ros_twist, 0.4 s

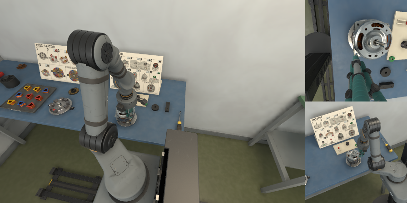R 176 -352 136, 7 -8 -99, 70 -70 10, 11. Base. Camera -46 93 816, 12 -64 -76, -98 -18 0

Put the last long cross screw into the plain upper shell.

twist: {linear: {x: 0.011, y: -0.001, z: -0.029}, angular: {x: 0.01, y: 0.05, z: 0.00}}
gripper: {position: 0.008}
cmd_vel: {linear: {x: 0.000, y: 0.000}, angular: {z: 0.000}}
